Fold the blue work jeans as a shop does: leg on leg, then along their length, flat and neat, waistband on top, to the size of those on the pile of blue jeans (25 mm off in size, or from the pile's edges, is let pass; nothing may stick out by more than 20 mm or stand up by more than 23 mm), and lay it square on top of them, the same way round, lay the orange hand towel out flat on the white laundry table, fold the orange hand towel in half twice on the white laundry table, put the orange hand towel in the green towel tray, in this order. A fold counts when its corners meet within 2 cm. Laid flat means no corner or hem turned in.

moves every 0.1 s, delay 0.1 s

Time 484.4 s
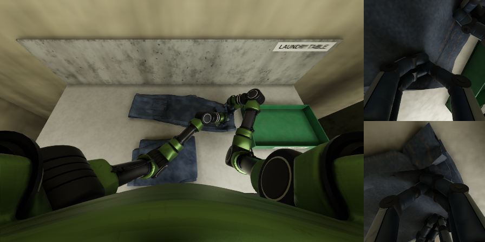C563 R578685365491600500581507441000t500499643i512502645m488502645e563646275 L567687340547587512585451517000t500503643i512498644m488500645e464646271 E500563

R508500509
R508500509
R508500509
R508500509
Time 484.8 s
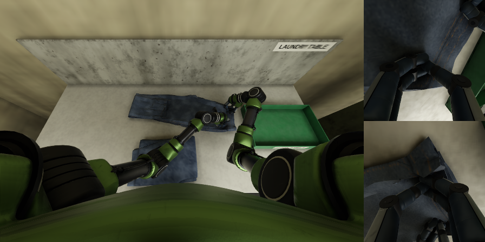C563 R581685368491600500581507441000t500499643i512501645m488502645e565645278 L567687340547587513585451517000t500503643i512498644m488500645e464646271 E500563

R508500509 L499502498
R508500510
R507500509
R507500509 Lm500508496
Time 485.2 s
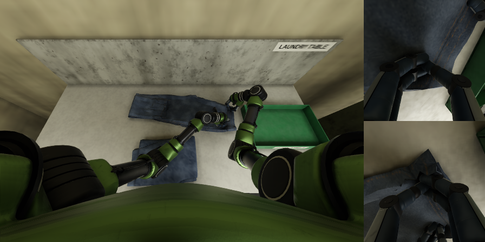C563 R583685371491600500581507441000t500499643i512501645m488502645e567643281 L567687340547587513585451517000t500504643i512499644m488500645e464646271 E500563

R507500509 Li500507497
R508500509
R508499510
R507500510
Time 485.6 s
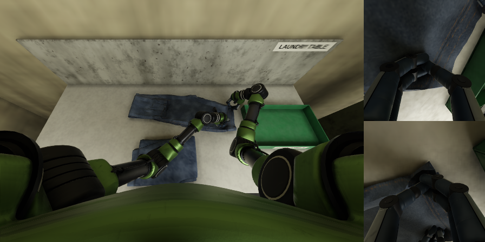C563 R586685374491600500581507441000t500499643i512502645m488502645e569642285 L567687340547587513585451517000t500504643i512499644m488500645e464646270 E500563

R507500511
R507500511
R507499511
R506499510
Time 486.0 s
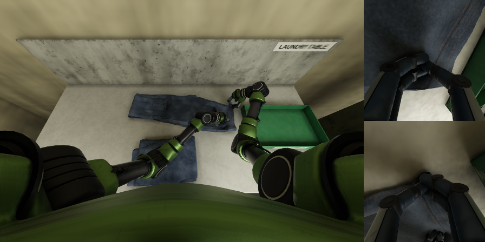C563 R589685377491600499581507441000t500499643i512502645m488502645e570639288 L567687340547587513585451517000t500504643i512499644m488500645e464646270 E500563

R506499510
R506500510
R505500509
hold
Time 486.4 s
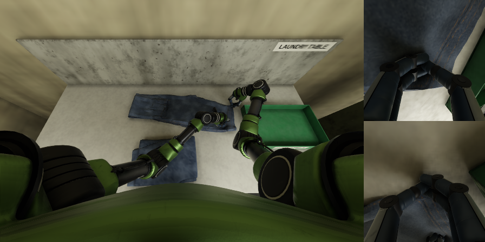C563 R591685381491600500581507441000t500499643i512502645m488502645e572637292 L567687340547587513585451517000t500504643i512499644m488500645e464646270 E500563

hold
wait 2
R500495500500501500500
R500490499500502500500
R500484499500504500500
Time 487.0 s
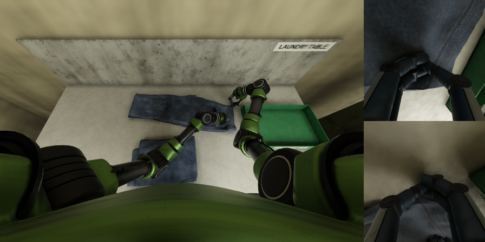C563 R591685382491600500581507441000t500499643i512502645m488502645e573636293 L567687340547587513585451517000t500504643i512499644m488500645e464646270 E500563

R499480496500506500500
R496480491500510499500
R493481485499515498500
R490482480499518497500
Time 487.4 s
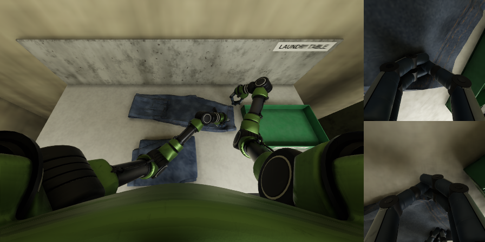C563 R591679381492600500577507436000t500499643i512502645m488502645e572637292 L567687340547587512585451517000t500504643i512499644m488500645e464646270 E500563

R490481477499520496500
R488481475499521496500
R488482475499521496500
R488484477499519497500
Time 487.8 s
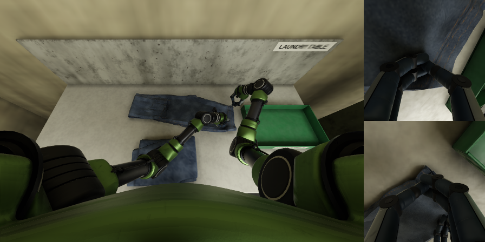C563 R589674375495600500562503421000t500499643i512502645m488502645e568642284 L567687340547587513585451517000t500504643i512499644m488500645e464646270 E500563

R491487480499516497500
R493489485499512498500
R494492489499509498500
R495494493500506499500
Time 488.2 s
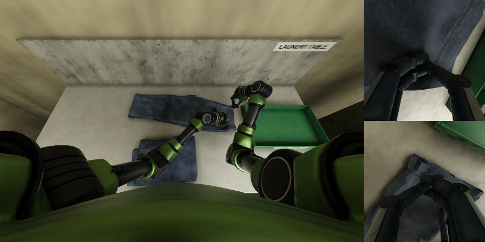C563 R586669368499600500545501411000t500499643i512502645m488502645e563646277 L567687340547587513585451517000t500504643i512499644m488500645e464646270 E500563

R497497496
hold
hold
L499501499
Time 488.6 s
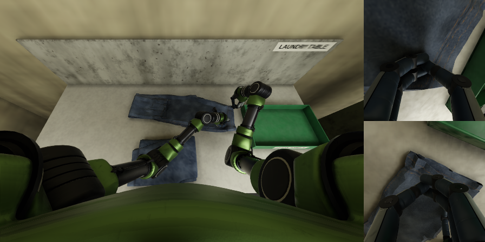C563 R585668367500600500541500409000t500499643i512502645m488502645e562646276 L567687340547587513585451517000t500504643i512499644m488500645e464646270 E500563

R499494499e500494502 L499496499e501494501
R499486499e500486502 L499488499e501486501
R499476499e501478502 L500478499e501478501
R499470499e501473502 L500471499e501474501
R499469499e501472502 L499469499e501472501
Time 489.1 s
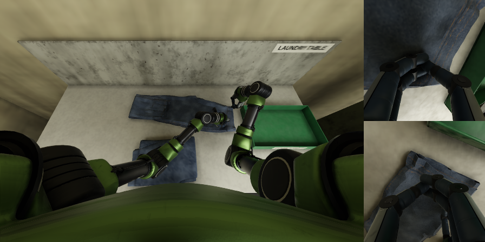C563 R585668366500600500541500409000t500499643i512502645m488502645e562646275 L567688339547587512586451517000t500504643i512498645m488499645e464646270 E500563

R499474499e500472501 L499474499e501472501
R499484499 L499483499
hold
hold
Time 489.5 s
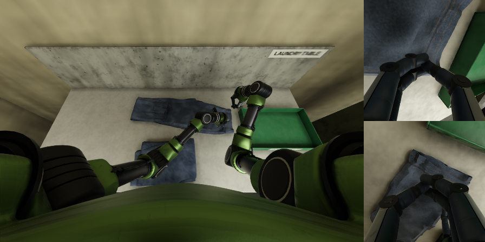C563 R585668367500600500541500409000t500499643i512502645m488502645e562646276 L567688340547587512586451517000t500504643i512498645m488499645e464646270 E500563

hold
R499499498501498500500 L494496500
R499500497501495499500t500518489m500485492 L488494500502500501500
R499502495502492499500t500511493i500491495m500491495 L480491501503500502500
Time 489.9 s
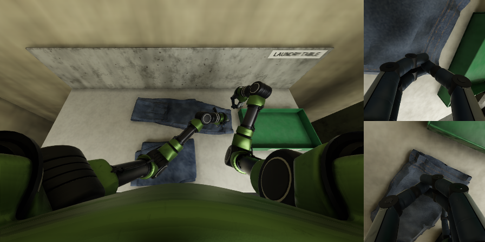C563 R585668366499600500542501409000t500499643i512502645m488502645e562646275 L566687340547587512586451517000t500504643i512498645m488499645e464646270 E500563

R500503493503488499500t500500499i500500499m500500499 L473488501505499502500
R500504491505485499500t500483502i500515501m500514501 L467484501506499503500
R500506490506482499500t500491502i500507501m500507501 L461480501507499504500
R499507489506480499500t500485503i500514502m500513502 L457478501507499505500
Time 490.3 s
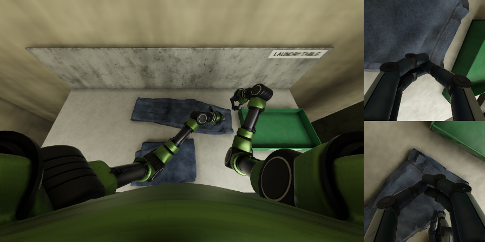C563 R585669365500600504554503416000t500492644i512508645m488507645e562647273 L558683340545588518587453515000t500504643i512498645m488499645e459648267 E500563

R500507489506480499500t500494501i500505501m500506501 L454477501508499505500
R500507489506480498500t500488501i500512501m500513501 L449479500508499504500
R499508489505481498500t500497500i500503500m500504500 L444481497507498504500
R499509489503482498500t500490500i500510500m500510500 L438486495505498504500
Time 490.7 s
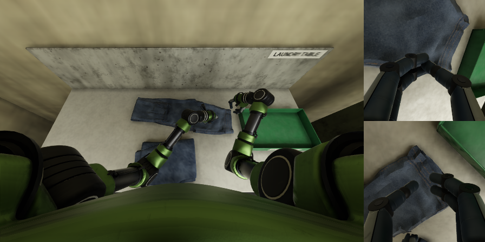C563 R585672362500599511571507430021t500480646i512518647m488519647e562648270 L543676342540588526589455512000t500504643i512498645m488499645e452650261 E500563

R499508491501484498500t500497500i500503500m500503500 L435489493504497503500
R499508492500485498500t500489500i500511500m500510500 L433493492503497502500
R500508493500487498500t500484500i500517500m500516500 L432495491502497502500
R500508493500487499500t500484500i500517500m500517500 L432496490502498502500
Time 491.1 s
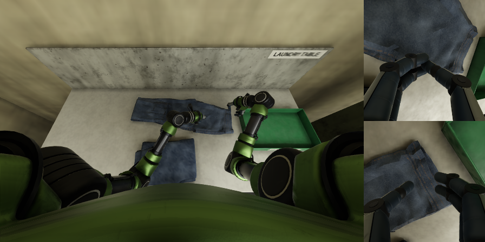C563 R585675359501599513583507444037t500472646i512526647m488526647e562649268 L522673340537588531590458513000t500504643i512498645m488499645e443652251 E500563

R500508492499487499500 L433496489502498502500
R500508492499487498500 L434496490502497502500
R500508493499487498500 L434496490502497502500
R500507493500487498500t500499500 L434496491502497503500
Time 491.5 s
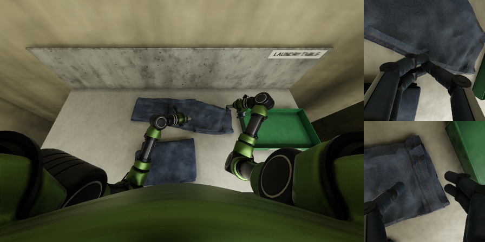C563 R585678357500599512590505457065t500459646i512540647m488541647e562649268 L500672337535587534590459514000t500504643i512498645m488499645e437652240 E500563

R500507493500487498500 L433496492
R501508493500487498500 L433496492502497502500
R501509493499487498500 L433497492502497502500
R501509493499488498500 L433497491502497502500
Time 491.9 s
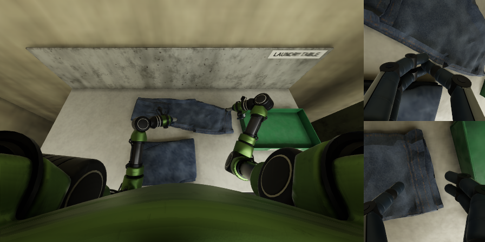C563 R585681355501599512596503471065t500458646i512541647m488541647e563648268 L478670335532587537590460516000t500504643i512498645m488499645e438650230 E500563

R500508493499488498500 L434495491502497503500
R500507494500489498500 L439496491
R500506494500490499500 L446496492501498502500
R500505495500492499500 L457498494
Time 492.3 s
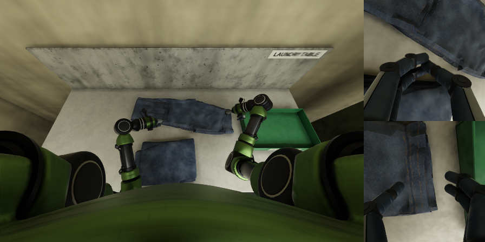C562 R585684353501599512599501484065t500458646i512541647m488541647e563648268 L458669333529587540591462518000t500503643i512498645m488499645e444650227 E500563

R500504496499494499500 L468498496
L481499498500499501500
R500500499
hold
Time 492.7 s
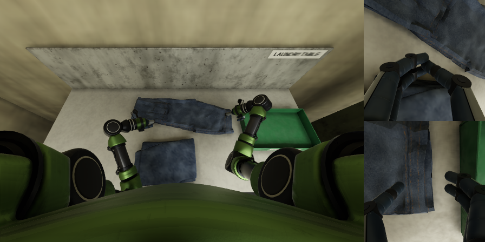C563 R586685352501599511600500490065t500458646i512541647m488541647e563648269 L448669332528587541591462519000t500503643i512498645m488499645e447650230 E500563

hold
hold
R500501499
R500504499500500501500
R500507499
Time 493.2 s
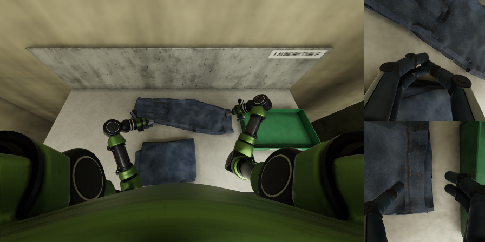C562 R586685352501599511600500491065t500458646i512541647m488541647e563648269 L447669332527587541591463519000t500503643i512498645m488499645e447650230 E500563

R499509499499500502500
R500512499498500503500
R500515499498500503500
R500517499498500503500
